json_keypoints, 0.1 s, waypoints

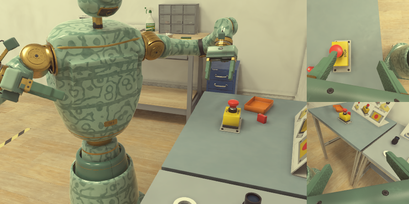R 451 -266 1099, 24 85 -47, 93 -7 35, 110. L 406 359 1027, 34 -45 -83, -90 -42 -14, 82. Base. Camera 1137 -410 1345, -78 50 -38, 54 84 -2
{"right": {"points": [422.7, -368.1, 1155.5, 390.6, -261.3, 1076.8, 512.2, -270.6, 1122.0]}, "left": {"points": [365.1, 413.0, 1125.8, 360.1, 337.6, 1019.6, 451.6, 380.1, 1034.0]}, "base": [0.0, 0.0, 0.000]}

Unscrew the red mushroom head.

{"right": {"points": [422.5, -368.6, 1155.6, 390.4, -261.8, 1077.0, 511.9, -271.1, 1122.2]}, "left": {"points": [401.3, 400.7, 1126.7, 384.2, 347.7, 1009.6, 476.8, 376.3, 1024.2]}}
